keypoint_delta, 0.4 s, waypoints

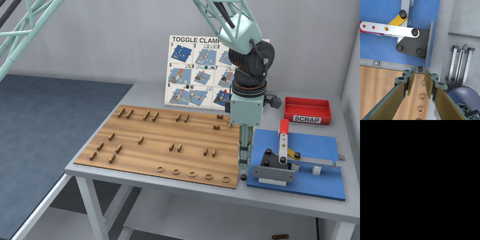R 158 667 771, 0 100 0, -28 0 -96, 30. Base. Camera 744, -3 55 83, 100 6 0

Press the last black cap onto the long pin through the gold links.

R493532501500501499499500499 B500500500
